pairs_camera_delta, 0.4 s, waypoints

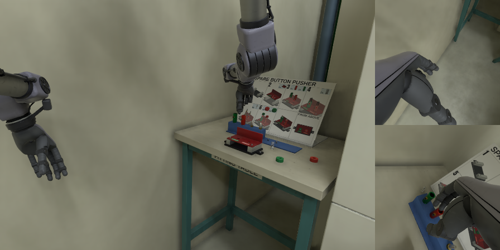R 245 -70 1103, -3 96 27, 23 -25 94, 37, tips 15 20 124, 23 73 125, 5 73 125, -11 40 66, -27 38 59. L -366 128 635, 39 90 -20, 13 -26 -96, 96, tips 15 12 123, 26 -105 124, 5 -106 125, -16 -106 122, -40 -102 103. Base. Camera 1253, 1 -95 -30

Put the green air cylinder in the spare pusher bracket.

R: position x=-6 y=-13 z=+62 rotation rx=+2.3 ry=-14.6 rz=-5.3 grip=+1 thumb thumb_x=+1 thumb_y=+0 thumb_z=+0 index index_x=+0 index_y=+0 index_z=+0 middle middle_x=+0 middle_y=+0 middle_z=+0 ring ring_x=+0 ring_y=+0 ring_z=-1 little little_x=+0 little_y=+0 little_z=+0 | L: position x=+0 y=+0 z=+0 | base forward=+0 left=+0 turn_left=+0.0
